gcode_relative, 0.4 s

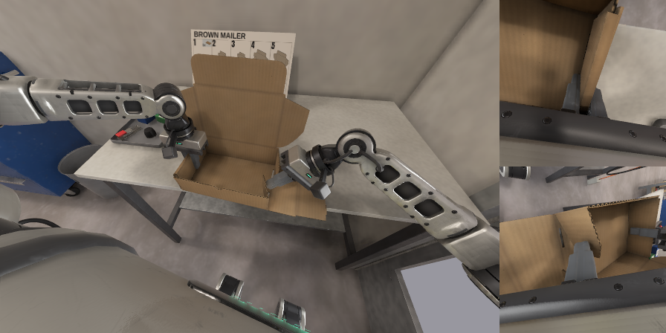R 367 57 906, -18 68 -71, -18 69 70, 0. L 377 309 877, 0 0 -100, -10 100 0, 9. Base. Head 20 50. Camera 112 26 1274, 61 22 -77, 34 -94 0

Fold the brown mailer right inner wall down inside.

T1 G91 G1 X4.1 Y-55.0 Z4.0 A3.0 B0.7 C-7.3 S0.4
T2 G91 G1 X0.0 Y0.0 Z0.0 A0.0 B0.0 C0.0 S4.5
